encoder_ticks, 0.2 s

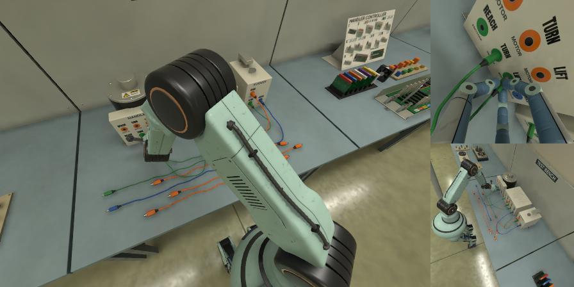R joints -31 39 109 43 -35 35, 580 268 60, 80 8 -60, 38 -83 41, 9, tips 0 -13 147, 7 4 144, -13 9 147. Torso joints 280. Base. Head -22 55. Camera 39 183 670, 53 -22 -82, -38 -93 0
1692,2497,3291,2537,1655,2444,9,0,-13,147,7,4,144,-13,9,147,280,0,0,2048,1797,2675

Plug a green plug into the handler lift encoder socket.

1694,2498,3289,2536,1657,2443,0,0,-10,146,7,4,144,-9,4,145,280,0,0,2048,1797,2674
